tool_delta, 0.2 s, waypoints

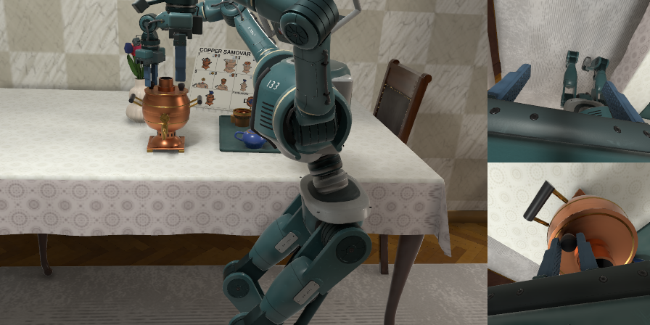R -313 441 1855, 0 100 1, 52 -1 86, 25. L -125 235 1122, 0 100 0, -10 0 100, 110. Base. Camera 1466, 2 37 93, 100 -5 0

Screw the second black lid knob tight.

R499500500500499499497 L500500500 B500500500
